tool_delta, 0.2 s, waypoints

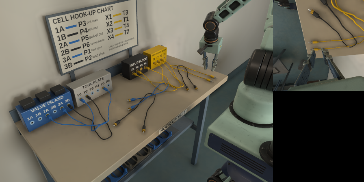R 380 533 1025, 19 94 28, -83 0 55, 28. Base. Camera 620, -2 55 83, 100 4 0

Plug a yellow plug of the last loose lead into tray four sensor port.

R501499501512500532500 B500500500
